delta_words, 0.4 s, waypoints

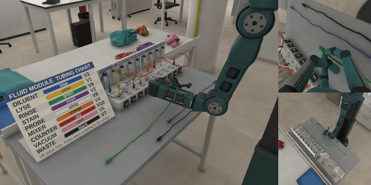R 196 673 1015, 37 80 48, -58 60 -55, 16, tips 0 30 106, 8 5 149, -9 5 149. Base. Camera 1625, 0 54 84, 100 0 0

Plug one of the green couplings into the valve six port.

R left 2 up 42 away 35 tipaway 2 cw 5 tipleft 17 close 15t500500500i488493493m511494493 B500500500
